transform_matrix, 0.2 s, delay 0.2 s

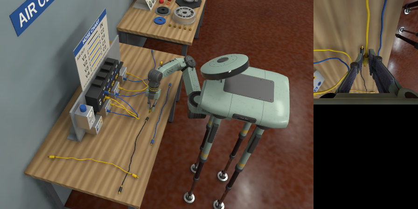R 515 31 101, 1 20 -98, -100 4 0, 15. Base. Camera 216 1169 1528, 15 -63 -76, -96 -28 4
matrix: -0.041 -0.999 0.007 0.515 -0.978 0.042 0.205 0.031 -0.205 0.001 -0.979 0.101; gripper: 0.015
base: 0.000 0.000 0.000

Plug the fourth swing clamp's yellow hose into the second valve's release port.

matrix: -0.320 -0.945 0.068 0.546 -0.924 0.327 0.201 0.031 -0.212 0.001 -0.977 0.153; gripper: 0.000
